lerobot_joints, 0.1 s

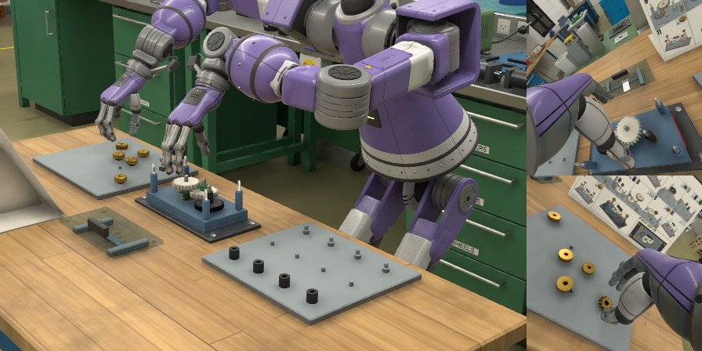R joints 60 100 -49 120 65 -38 38, 439 -405 52, 2 0 -100, 100 1 2, 41, tips 15 19 125, 24 75 125, 6 75 126, -10 40 66. L joints 111 17 -81 106 47 -104 95, 522 -16 114, 1 0 -100, -97 -26 -1, 96, tips 15 12 123, 21 -105 124, 4 -106 125, -13 -99 123. Torso joints 404. Base. Camera 1408 1311 662, -59 -73 -34, -78 63 1
{"right_j1.pos": 59.6, "right_j2.pos": 99.5, "right_j3.pos": -49.3, "right_j4.pos": 119.9, "right_j5.pos": 64.5, "right_j6.pos": -37.5, "right_j7.pos": 38.3, "right_grip.pos": 43, "right_thumb_x.pos": 14.8, "right_thumb_y.pos": 18.5, "right_thumb_z.pos": 124.9, "right_index_x.pos": 23.5, "right_index_y.pos": 74.7, "right_index_z.pos": 125.4, "right_middle_x.pos": 6.1, "right_middle_y.pos": 74.8, "right_middle_z.pos": 125.6, "right_ring_x.pos": -10.1, "right_ring_y.pos": 40.2, "right_ring_z.pos": 65.8, "left_j1.pos": 110.8, "left_j2.pos": 16.7, "left_j3.pos": -81.3, "left_j4.pos": 105.5, "left_j5.pos": 46.9, "left_j6.pos": -104.4, "left_j7.pos": 95.3, "left_grip.pos": 100, "left_thumb_x.pos": 15.2, "left_thumb_y.pos": 12.2, "left_thumb_z.pos": 123.0, "left_index_x.pos": 21.3, "left_index_y.pos": -105.1, "left_index_z.pos": 124.4, "left_middle_x.pos": 3.7, "left_middle_y.pos": -106.4, "left_middle_z.pos": 125.2, "left_ring_x.pos": -13.1, "left_ring_y.pos": -98.6, "left_ring_z.pos": 123.5, "t1.pos": 403.8, "forward.pos": 0.0, "left.pos": 0.0, "turn_left.pos": 0.0}

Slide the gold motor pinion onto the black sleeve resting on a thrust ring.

{"right_j1.pos": 59.5, "right_j2.pos": 99.6, "right_j3.pos": -49.4, "right_j4.pos": 119.9, "right_j5.pos": 64.4, "right_j6.pos": -37.3, "right_j7.pos": 38.4, "right_grip.pos": 43, "right_thumb_x.pos": 14.7, "right_thumb_y.pos": 18.6, "right_thumb_z.pos": 124.9, "right_index_x.pos": 23.5, "right_index_y.pos": 74.8, "right_index_z.pos": 125.4, "right_middle_x.pos": 6.0, "right_middle_y.pos": 74.7, "right_middle_z.pos": 125.0, "right_ring_x.pos": -10.1, "right_ring_y.pos": 40.2, "right_ring_z.pos": 65.9, "left_j1.pos": 110.9, "left_j2.pos": 16.7, "left_j3.pos": -81.1, "left_j4.pos": 105.5, "left_j5.pos": 47.1, "left_j6.pos": -104.6, "left_j7.pos": 95.2, "left_grip.pos": 100, "left_thumb_x.pos": 15.3, "left_thumb_y.pos": 9.9, "left_thumb_z.pos": 123.5, "left_index_x.pos": 21.3, "left_index_y.pos": -102.6, "left_index_z.pos": 124.9, "left_middle_x.pos": 3.6, "left_middle_y.pos": -103.6, "left_middle_z.pos": 125.1, "left_ring_x.pos": -12.6, "left_ring_y.pos": -102.5, "left_ring_z.pos": 121.3, "t1.pos": 403.8, "forward.pos": -0.1, "left.pos": 0.0, "turn_left.pos": 0.0}
